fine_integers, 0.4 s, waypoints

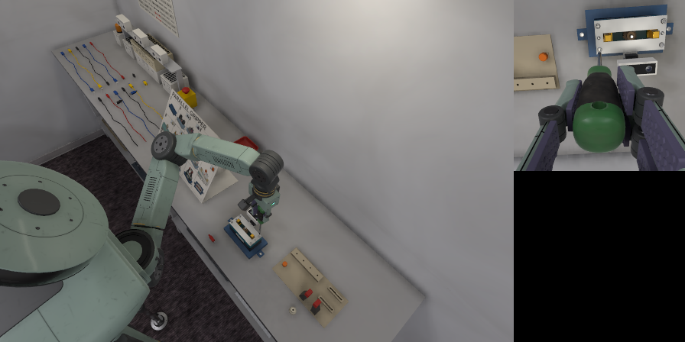R 590 -146 252, 0 0 -100, 18 98 0, 30. Base. Camera 232 -424 1094, 45 39 -81, 68 -73 3
59019,-14596,25182,-2766,-31276,-34,3033,0,0,0

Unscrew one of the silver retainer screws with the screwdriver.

59018,-14612,24917,-2767,-31271,-37,44,4,14,1
